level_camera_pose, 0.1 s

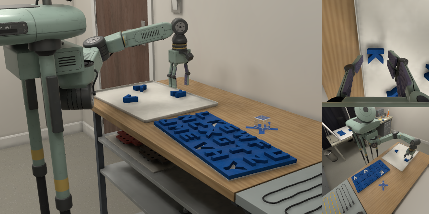R 73 450 1778, 0 100 0, -83 0 -56, 63. Base. Camera 517, -1 30 95, 100 2 0
R518612694500600500417500444063 B500500500

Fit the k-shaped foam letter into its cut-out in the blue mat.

R518616694
